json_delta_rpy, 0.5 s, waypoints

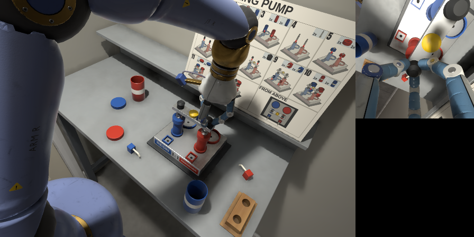R 492 -121 183, -3 1 -100, 99 -10 -3, 16, tips 0 -17 146, 13 7 146, -15 8 146. Base. Camera 105 -231 589, 61 32 -73, 54 -84 8

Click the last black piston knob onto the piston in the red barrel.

{"arm": {"position": {"x": 0.0, "y": 0.1, "z": -0.8}, "rotation": {"roll": -0.9, "pitch": -0.1, "yaw": 0.0}, "grip": 0.18, "thumb": {"thumb_x": 0.0, "thumb_y": -6.1, "thumb_z": 0.4}, "index": {"index_x": 5.7, "index_y": 3.5, "index_z": 0.5}, "middle": {"middle_x": -5.0, "middle_y": 2.9, "middle_z": 0.4}}, "base": {"forward": -0.1, "left": -0.1, "turn_left": 0.0}}
